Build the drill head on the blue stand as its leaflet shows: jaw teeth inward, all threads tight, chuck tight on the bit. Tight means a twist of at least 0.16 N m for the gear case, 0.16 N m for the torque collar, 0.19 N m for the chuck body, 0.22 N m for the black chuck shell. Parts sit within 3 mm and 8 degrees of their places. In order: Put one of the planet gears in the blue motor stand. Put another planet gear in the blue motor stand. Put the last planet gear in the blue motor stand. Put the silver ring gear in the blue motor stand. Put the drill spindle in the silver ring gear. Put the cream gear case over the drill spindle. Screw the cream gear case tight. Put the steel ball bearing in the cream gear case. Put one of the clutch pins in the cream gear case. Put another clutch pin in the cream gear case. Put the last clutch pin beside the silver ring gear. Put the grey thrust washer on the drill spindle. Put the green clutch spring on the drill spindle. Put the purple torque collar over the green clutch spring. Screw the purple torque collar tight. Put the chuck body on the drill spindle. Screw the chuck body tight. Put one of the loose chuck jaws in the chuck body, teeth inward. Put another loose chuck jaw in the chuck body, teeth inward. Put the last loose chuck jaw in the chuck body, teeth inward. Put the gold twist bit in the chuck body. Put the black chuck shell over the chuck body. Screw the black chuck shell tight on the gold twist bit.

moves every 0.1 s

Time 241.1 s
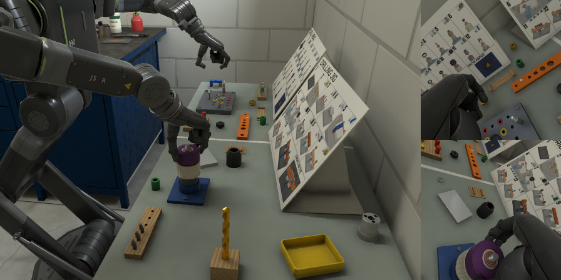C527 R484605441500600500577500564052t516511624i524578625m506578626r490541557l478542551e407526385 L500592571500600499401500513033t515486608i516420609m506456574r490459566l478460560e436540643

R497500498499532500500
R497500498499533500500
R497500498500534500500
R497500498499539500500
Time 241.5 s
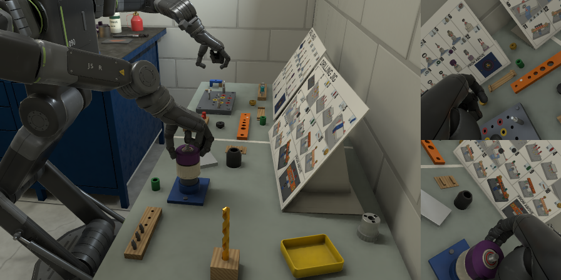C527 R484605441500600501596500526052t516511624i524578625m506578626r490542556l478542551e406528384 L500592571500600499401500513033t515486608i516420609m506456574r490459566l478460560e436540643

R497500498499546500500
R497500499499554500500e534504513
R497500499499559500500
R497499499499560501500
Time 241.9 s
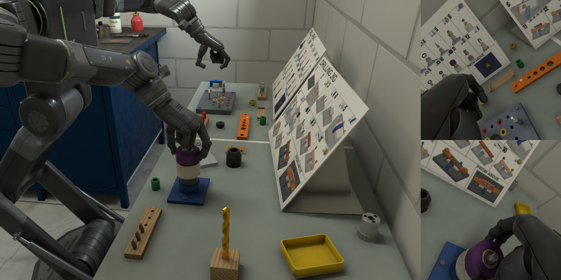C527 R484605441500600501592500461052t516511624i525578625m506578626r490542556l478542551e417531388 L500592571500600500401500513033t515486608i516420609m506456574r490459566l478460560e436540643

R497499499499561501500e550507531
R497500500499562501500
R497499500499562501500e541510533
R497499501499553501500
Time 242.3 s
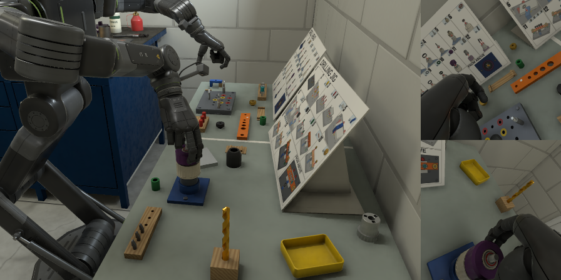C527 R484605440500600501535501406052t516510624i524578625m506577625r490542556l478542551e435535400 L500592571500600500401500513033t515486608i516420609m506456574r490459566l478460560e436540643

R497499501499532500500
hold
hold
hold
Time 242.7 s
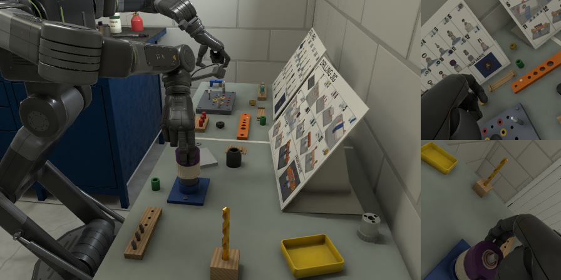C527 R484605440501600500507500400052t516510624i524578625m506577625r490542556l478542551e439537404 L500592571500600500401500513033t515486608i516420609m506456574r490459566l478460560e436540643

R499499500500500500500t498515499i498491499r500501499
hold
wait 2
Rt499514499i499492499m500491498
R498499500500497500500t500507500i500496500m500496499
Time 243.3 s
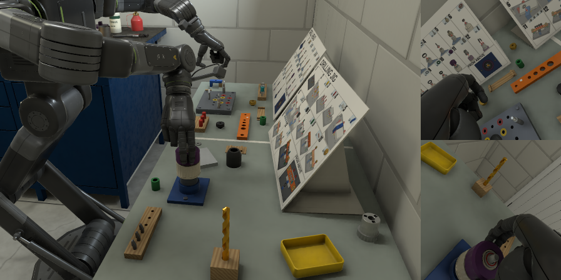C527 R484605440501600500506500400052t515510624i524578625m506577625r490543556l478542551e439537404 L500592571500600499401500513033t515486608i516420609m506456574r490459566l478460560e436540643

R498499501500495501500t500499500i500501500m500501500
R498499501500488501500
R499500500500480500500t499498500i500501500m500501500
R499499500500464500500t499498500i500501500m500502500
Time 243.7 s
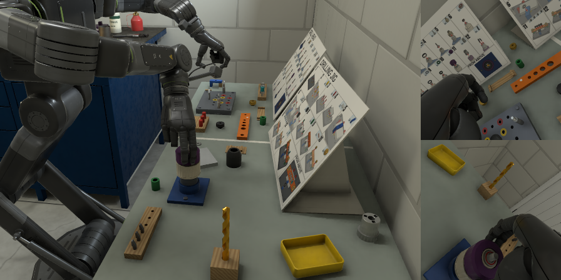C527 R483605441500600500520500402056t516509625i524580625m506579626r490543556l478542551e437536403 L500592571500600499401500513033t515486608i516420609m506456574r490459566l478460560e436540643

R500499500500452500500t500496500i500503500m500503500e472489475
R499499500500444500500t500495500i499509500m500510500r500499502l500499503
R499499500500442499500t500498500i499508500m501508500r500498506e455489468
R499499499500441500500i500504500m501505500r500499505l501497504
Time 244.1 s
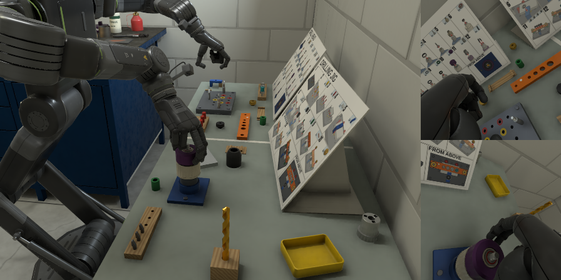C527 R484606441500600500577500436068t516504625i524588626m506587626r490542558l478541553e425532393 L500592571500600499401500513033t515486608i516420609m506456574r490459566l478460560e436540643

R499499499501442500500t499501500r500499503l501499504
R499499499501445500500i500499500r500498503l500500503e457494480
R499499500501448499500r500498503l500500503
R500498500501455499500r500499503e480488492
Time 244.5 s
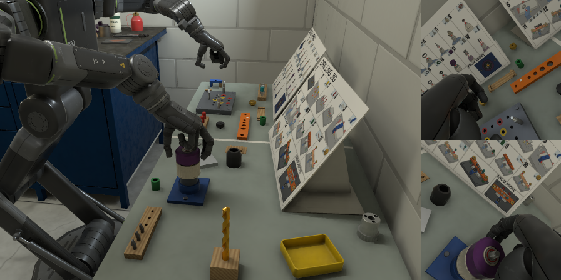C527 R483606441499600499600501505068t515505625i524588626m507588626r490539563l478540557e409530385 L500592571500600499401500513033t515486608i516420609m506456574r490459566l478460560e436540643

R501498500501462499500l500500502
R501498499501468500500r500501501l500500501
R500500499500469500500r500501501
R501499500500470500500r500501501
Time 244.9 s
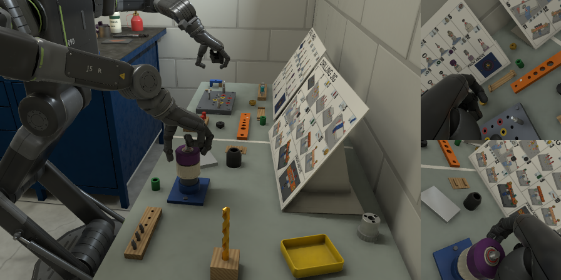C527 R483606441499600500587501549067t515505625i524588626m507588626r490540565l478539559e407526384 L500592571500600500401500513033t515486608i516420609m506456574r490459566l478460560e436539643

R501499500500470499500e503507500
R500499500500470500500
R499499500501469500500
R499498500501464500500
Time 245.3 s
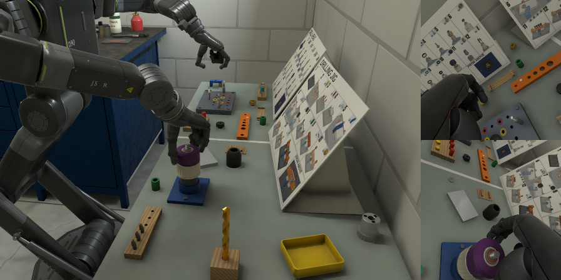C527 R484605441500600499561501579067t515505625i524588626m507588626r490540566l478539559e408529385 L500592571500600499401500513033t515486608i516420609m506456574r490459566l478460560e436540643

R499500501501457500500
R499500501500450500500e532509514
R500499501500445500500
R500498501500443500500
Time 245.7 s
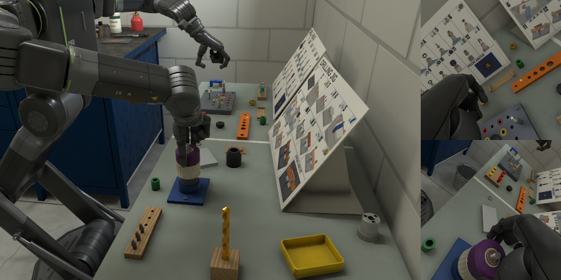C527 R483605441500600500504500600067t515505625i524588626m507588626r490540566l478539559e419533389 L500592571500600500401500513033t515486608i516420609m506456574r490459566l478460560e436540643

R499499501500441500500e543504528
R499500501500441500500
R499499500499442500500e540498533
R499500500499442500500
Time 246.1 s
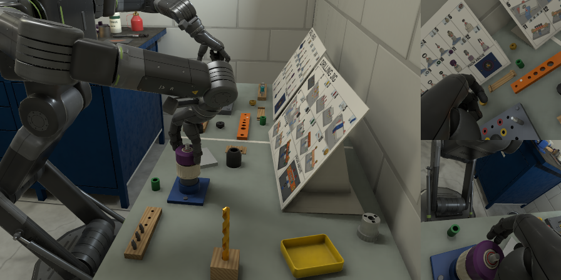C527 R483606441500600501433499575067t515505625i524588626m507588626r490540566l478539559e435535400 L500592571500600500401500513033t515486608i516420609m506456574r490459566l478460560e436540643

R499499499499441500500
R499500499499441500500e526495529
R499499498498441499500
R499498498498453499500
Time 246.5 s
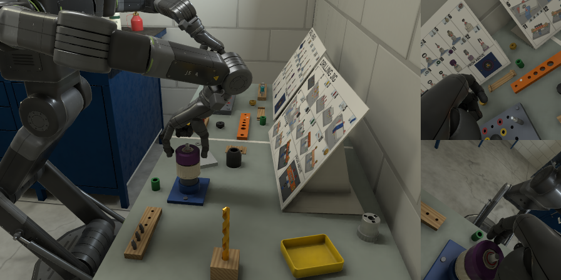C527 R483605441500600501400500507067t515505625i524588626m507588626r490540566l478539559e445533411 L500592571500600499401500513033t515486608i516420609m506456574r490459566l478460560e436540643

R499499499499473500500
hold
hold
hold
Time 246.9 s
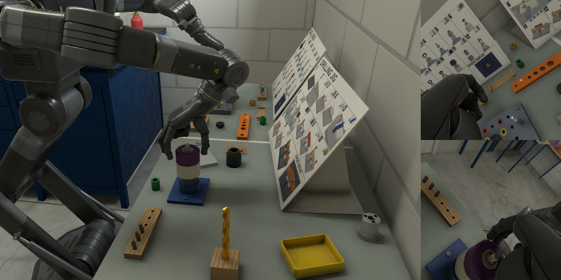C527 R483605441500600500401500483067t515505625i524588626m507588626r490540566l478539559e446532413 L500592571500600499401500513033t515486608i516420609m506456574r490459566l478460560e436540643

R499499499
hold
Rt500504500i500496500m500495500
hold
Ri500496500m500495500
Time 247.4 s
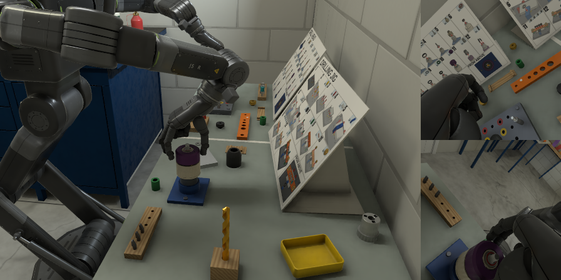C527 R483605441500600500401500483061t515508625i524584626m507584626r490540566l478539559e446532413 L500592571500600499401500513033t515486608i516420609m506456574r490459566l478460560e436540643

Rt500504500i500495500m500495500
Rm500495500
Rt500499500i500495500m500495500
Ri500495500m500494500
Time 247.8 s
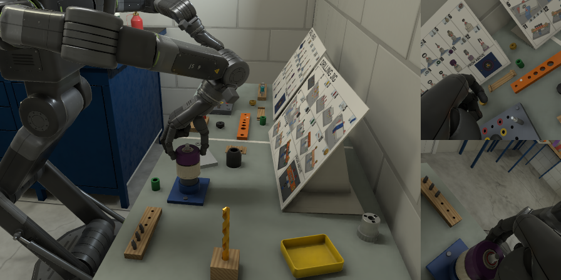C527 R483605441500600500401500483056t515509625i524580626m507579626r490540566l478539559e446532413 L500592571500600499401500513033t515486608i516420609m506456574r490459566l478460560e436540643

Ri500495500m500500499
R499499500500503500500t500505500i500499500m500499499
R500499500500508499500t501511500i500498500m500497499r500500498l501500498
R500499500500517499500t501517499i499495499m500493499r500500497e497499496
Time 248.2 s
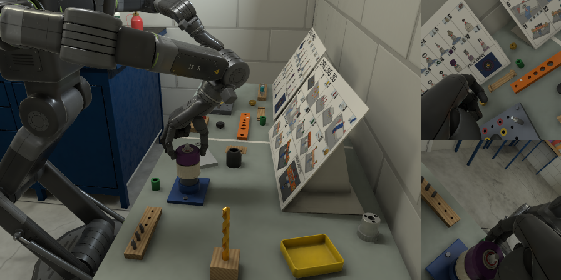C527 R483605441500600500401500490054t515510625i524579626m507579625r490540565l479539558e446533412 L500592571500600499401500513033t515486608i516420609m506456574r490459566l478460560e436540643

R499499499500527500500i499494499l501500497
R499499499500540500500i499492498m499491498r500500497
R499500499500550500500i499492499r500500497l501500498e482506479
R499499499500557500500l500500498
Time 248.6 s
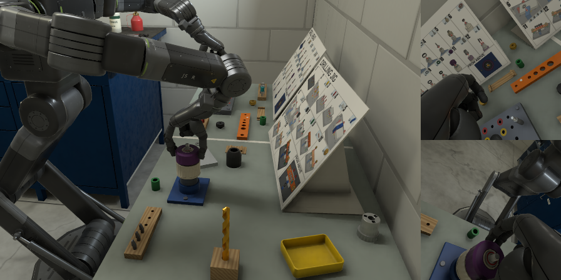C527 R483605441500600499410500543053t514511625i523579625m506579625r491540561l479539555e442534408 L500592571500600499401500513033t515486608i516420609m506456574r490459566l478460560e436540643

R499499499501560500500r500500497l500500498e468502468
R499499499501562499500
R499499498500562499500t502515498r499501497l500501498e456496465
R499499498500562499500
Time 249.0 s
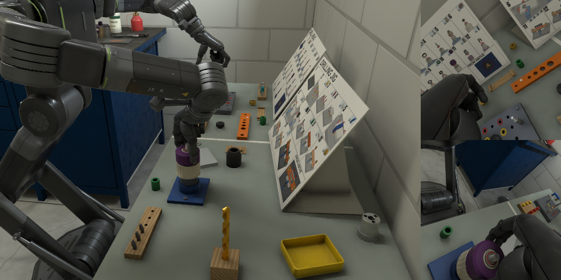C527 R484605441500600499469501595052t514511625i523579625m506579625r490540558l479540553e429534395 L500592571500600499401500513033t515486608i516420609m506456574r490459566l478460560e436540643

R499500498500561500500e454492472
R499500498501558499500t502513499r500501499l500501498
R499499498500553499500
R499500498500548499500e473485488
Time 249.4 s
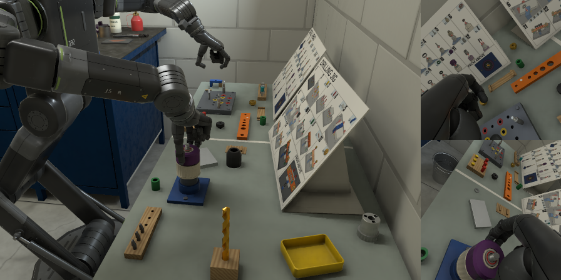C527 R484605441499600500542501591052t515512624i523579625m506579625r490541557l478541551e413532386 L500592571500600499401500513033t515486608i516420609m506456574r490459566l478460560e436540643

R498500498500541499500i499491499r500501499l500501500
R498500498500535499500
R498500499500531500500
R498500499499530500500e493497497
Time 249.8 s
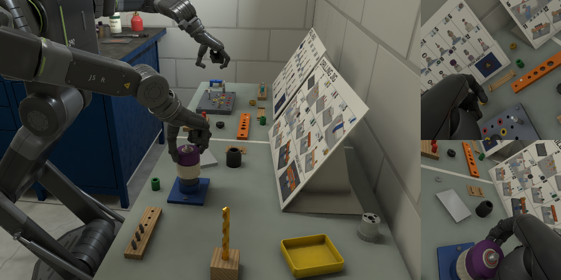C527 R484605441500600501578500562052t515512624i523579625m506579625r490542556l478542551e408526385 L500592571500600499401500513033t515486608i516420609m506456574r490459566l478460560e436539643

R497500499499531500500
R497500499499532500500
R498500499499532500500
R498500499499535500500
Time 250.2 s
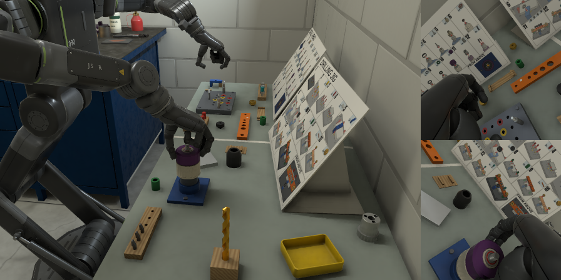C527 R484605441500600500597500524052t515512625i523580625m506579625r490542556l478542551e406528384 L500592571500600499401500513033t515486608i516420609m506456574r490459566l478460560e436540643

R498500499499542500500e517507506
R498500499499550500500
R498500499499557500500e541505518
R498500499499560500500t499513499i499490499r500501499
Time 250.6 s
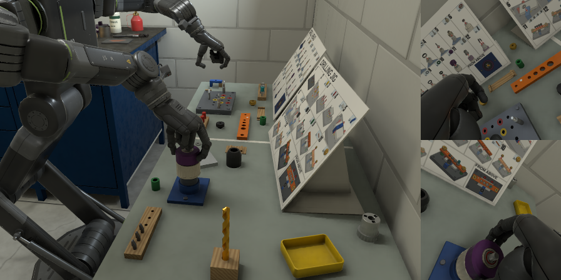C527 R484606441500600501591500459052t516512625i523579625m506579625r490542556l478542551e416531388 L500592571500600500401500513033t515486608i516420609m506456574r490459566l478460560e436539643

R498500500499560500500e552504531
R498500500499561501500
R498500500499562501500
R497500500499558501500e536512532
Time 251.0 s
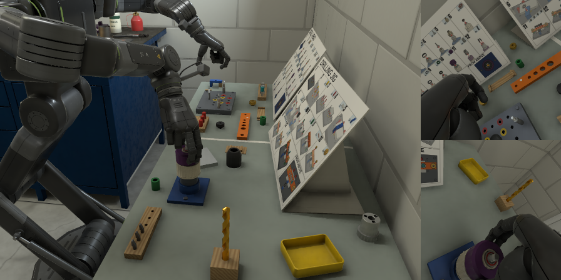C527 R484606441501600501533500406052t515511625i523579625m506578625r490543556l478542551e433534399 L500592571500600499401500513033t515486608i516420609m506456574r490459566l478460560e436540643

R497500500499541501500
hold
R498500500500504500500
R498499500500500500500
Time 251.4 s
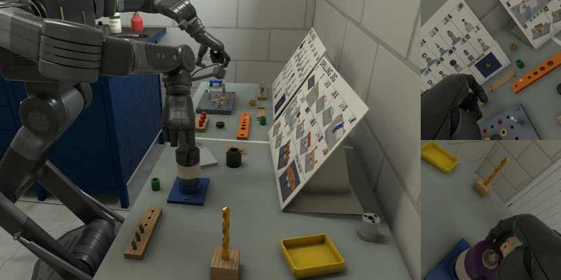C527 R484606441500600500507500400052t515511625i523579625m506578625r490543556l478542551e439536404 L500592571500600499401500513033t515486608i516420609m506456574r490459566l478460560e436540643

hold
hold
R499499500500500500500
Rt499514498i499492499m501492499
hold
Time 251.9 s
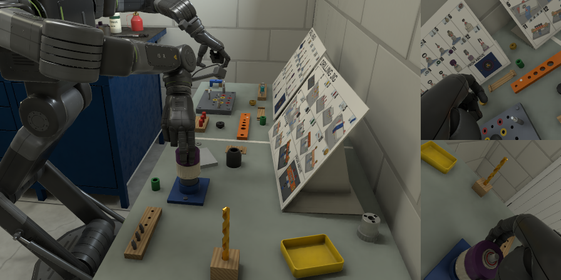C527 R484606441500600500506500400052t515511624i524579625m506578625r490543556l478542551e439536405 L500592571500600499401500513033t515486608i516420609m506456574r490459566l478460560e436540643

hold
R499499500500500500500
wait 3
R498499500500498500500t499511499i499494499m500494499
R498500500500495500500t500504500i500498500m500498500
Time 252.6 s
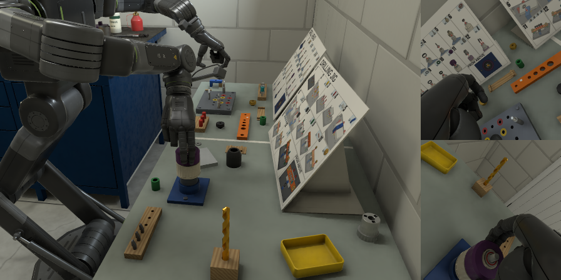C527 R484606441500600499507499400053t515511624i524579625m507578626r490543556l478542551e440536405 L500592571500600499401500513033t515486608i516420609m506456574r490459566l478460560e436540643

R498500500500488500500t500499500i500501500m500501500
R498500500501480500500t500498500i500501500m500501500
R499500499501464500500t499498500i500502500m500502500
R500499499501449500500t500497500i500502500m500502500e469489473
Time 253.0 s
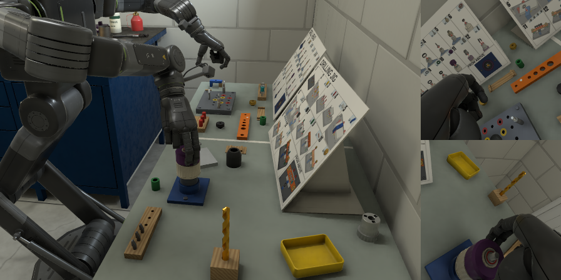C527 R484606441499600500540500408057t515509624i524582625m507581626r490543556l478542551e436535401 L500592571500600499401500513033t515486608i516420609m506456574r490459566l478460560e436540643

R500498500500440499500t500495500i500506500m500507500r500499501l500499501
R499498500500437499500t500496500i500506500m500507500r500499502l500500503e451488466
R498499500500438499500t500499500r500498506l500499504
R499499499501439500500r500499504l501497504
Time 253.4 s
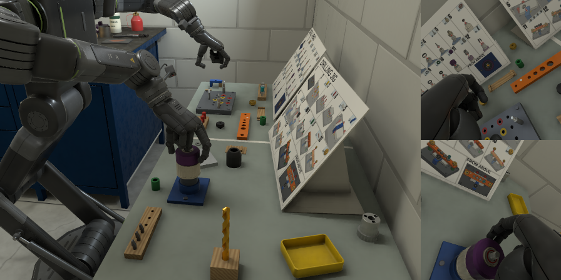C527 R483606441499600499594500467067t515505624i524587625m507588626r490541560l478541554e419531389 L500592571500600499401500513033t515486608i516420609m506456574r490459566l478460560e436540643

R499499499501445500500r500497504l501498505e458494481
R500498499501451499500r500498503e472488489 Le500499500
R500498500501457499500r500499503
R501499500501463499500r500500502l500500502
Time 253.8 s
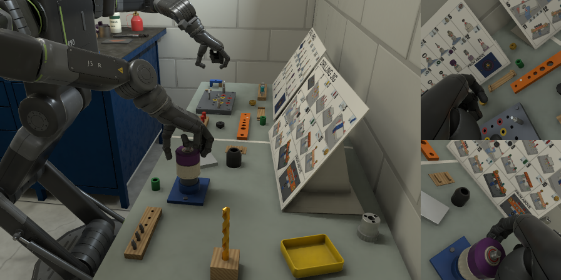C527 R483606441499600499595501531067t515506624i524587625m507588626r490539564l478539559e407527384 L500592571500600500401500513033t515486608i516420609m506456574r490459566l478460560e436540643

R501499499501469500500r500500502
R501499499500471500500r500500502
R501499499500471500500r500501501e502501500
R501498499500469499500r500501501e502513499
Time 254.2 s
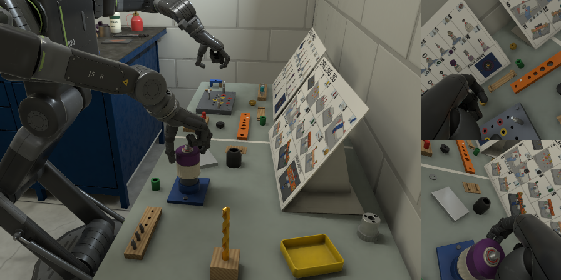C527 R484606441500600499576501564067t515506624i524587625m507588626r490540565l478539560e408525385 L500592571500600499401500513033t515486608i516420609m506456574r490459566l478460560e436540643

R500499499500467500500
R499499500500466500500
R499499501500462500500
R499499501501454500500
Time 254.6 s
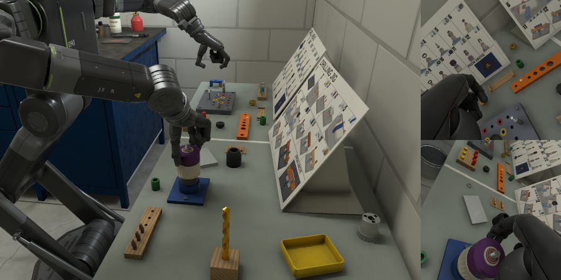C527 R483606440500600499539501592067t515506624i524587625m507588626r490540566l478539560e411531385 L500592571500600500401500513033t515486608i516420609m506456574r490459566l478460560e436540643

R499499501501445500500
R500499501501440500500e543508523
R500500501500438500500
R500499501499437500500e547502533
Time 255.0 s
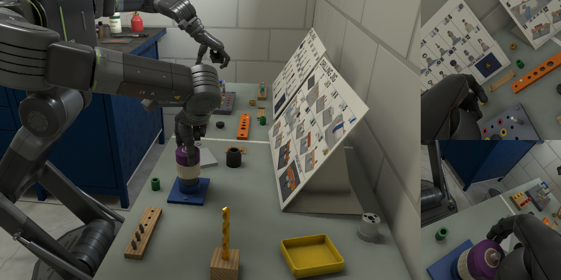C527 R483606441500600501462500593067t515506624i524588625m507588626r490540566l478539560e425534393 L500592571500600500401500513033t515486608i516420609m506456574r490459566l478460560e436540643

R499500501499437500500
R499499500499438500500e541498536
R499500500499437500500
R499499499498437500500e528492531
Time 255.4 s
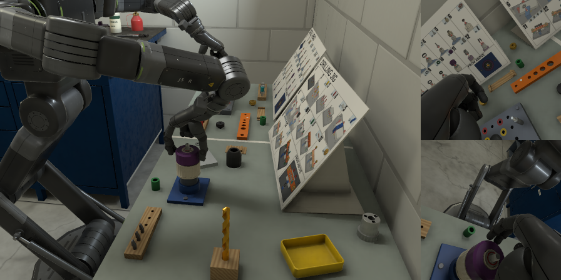C527 R483606441500600501406500535067t515506624i524588625m507588626r490540566l478539560e441535406 L500592571500600500401500513033t515486608i516420609m506456574r490459566l478460560e436540643

R499499499498443500500
R499498498498462500500
R499499498
hold
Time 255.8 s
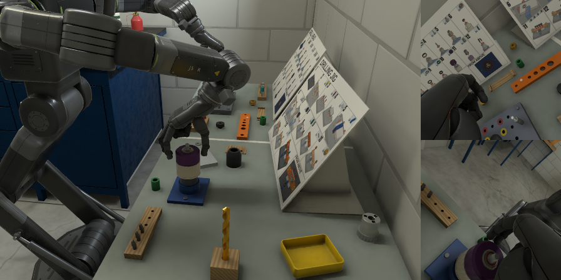C527 R483606441500600500400500492067t515506624i524588625m507588626r490540566l478539560e446533412 L500592571500600499401500513033t515486608i516420609m506456574r490459566l478460560e436540643

hold
hold
hold
Rt500504500i500497500m500497500
Rt500505500i500495500m500495500
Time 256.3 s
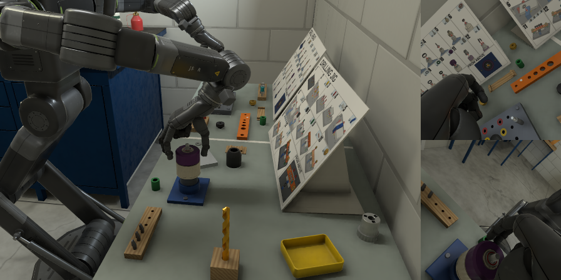C527 R483606441500600500400500493064t515507624i524586625m507587626r490540566l478539560e446533412 L500592571500600499401500513033t515486608i516420609m506456574r490459566l478460560e436540643

Rt500505500
Rt500505500i500495500m500495500
Rt500499500i500495500m500495500
Rt500499500i500495500m500494500
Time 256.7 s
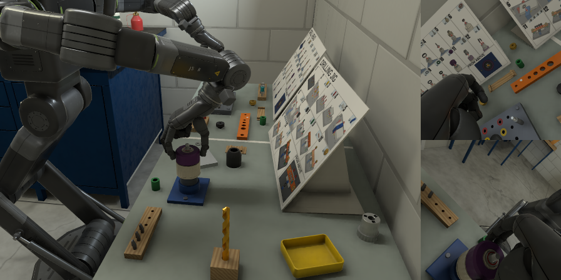C527 R483606441500600500400500493056t515509624i524580625m507580626r490540566l478539560e446533412 L500592571500600499401500513033t515486608i516420609m506456574r490459566l478460560e436540643

Ri500495500m500494500
Rt500504500i500499500m500498499
Rt501510500i500497500m500497499r500500498l501500498
Rt501516499i499495499m499495498r500500497
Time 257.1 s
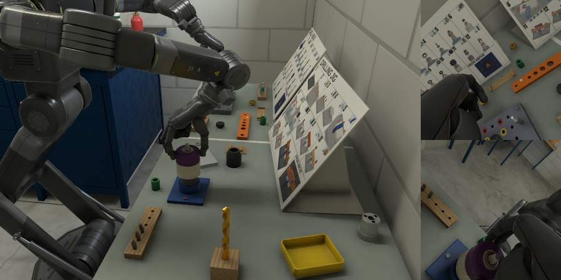C527 R483606441500600500400500493054t515510624i524579626m507579625r490540565l479539559e446533412 L500592571500600499401500513033t515486608i516420609m506456574r490459566l478460560e436540643

R499499499500501500500t501516499i499493499m499493498l501500497
R499499499500506500500t501516498i499492499m500491498r500500497l501500497
R499499500501513500500r500500497
R499499500501523500500r500500497l500500498
